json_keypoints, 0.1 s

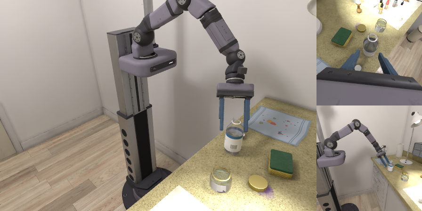R 625 -73 77, 36 -53 -77, -82 -57 0, 73. Camera 914 -699 553, -65 58 -49, 69 72 -5
{"arm": {"points": [580.9, -10.1, 169.6, 662.9, -46.9, 77.5, 586.2, -99.6, 77.2]}}

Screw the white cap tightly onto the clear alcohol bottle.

{"arm": {"points": [562.7, 9.1, 193.5, 638.2, -19.3, 97.0, 583.1, -70.7, 98.5]}}
